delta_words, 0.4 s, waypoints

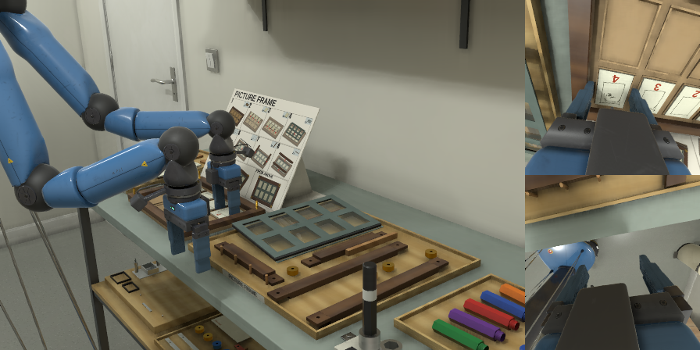R -170 529 1116, 0 100 0, 56 0 -83, 94. L -125 592 1530, 0 100 0, -55 1 84, 66. Base. Camera 1470, -2 31 95, 100 5 0

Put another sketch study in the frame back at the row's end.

R right 0 L left 1 open 4 B500500500
